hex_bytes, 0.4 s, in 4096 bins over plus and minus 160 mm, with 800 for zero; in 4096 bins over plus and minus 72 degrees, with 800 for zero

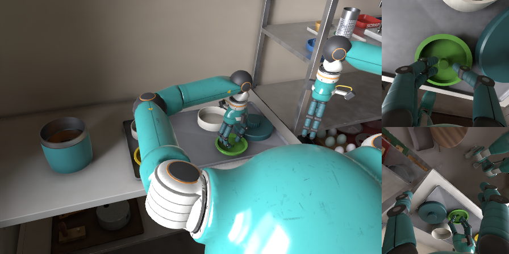R 397 548 773, 0 100 0, -47 0 -88, 126, tips 0 -75 146, 12 74 147, -12 74 147. L 164 684 832, 0 100 0, 84 0 54, 28, tips 0 23 146, 12 -22 146, -12 -22 146. Base. Camera 1534, 1 60 80, 100 -2 0

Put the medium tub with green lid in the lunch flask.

8008008008008008000008008008008008008008008008007FF80386B7FA804800C74800800800800800800800800800800800800
